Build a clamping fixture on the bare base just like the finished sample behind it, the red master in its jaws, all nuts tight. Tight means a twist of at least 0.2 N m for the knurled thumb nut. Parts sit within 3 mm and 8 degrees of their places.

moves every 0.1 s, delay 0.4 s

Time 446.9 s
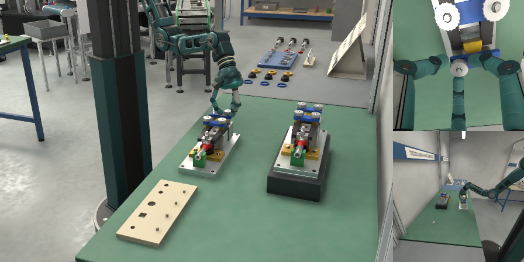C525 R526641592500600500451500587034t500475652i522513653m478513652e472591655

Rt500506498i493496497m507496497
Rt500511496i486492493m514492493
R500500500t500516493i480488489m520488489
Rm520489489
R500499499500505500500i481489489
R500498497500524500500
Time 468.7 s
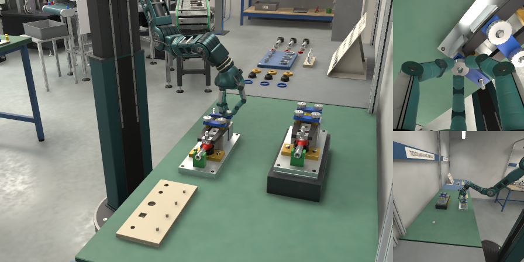C525 R527641593500600500401500514021t500483651i518510653m483510652e470589648

Rt500498499i502501499m497502499
Rm498501500
hold
R500492500
R500484500
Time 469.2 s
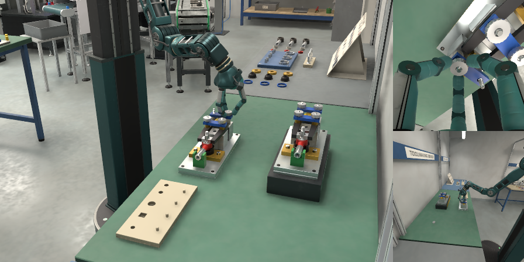C525 R526642593500600500401500515027t500479651i520511652m481511652e470589648

R500486500m499500500
Rt500499501
Rt500498501
Rt500498501
R500499500t500497501i502501500m498501500
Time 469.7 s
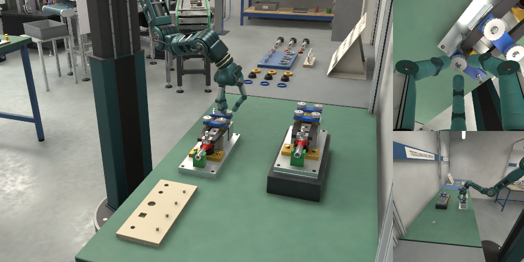C525 R526637593501600500401501515029t500478651i521512652m480512652e470589648

R500493500t500497500
R500484500t500497500m498501500
R500473500
R500466500
R500468499
R500475500
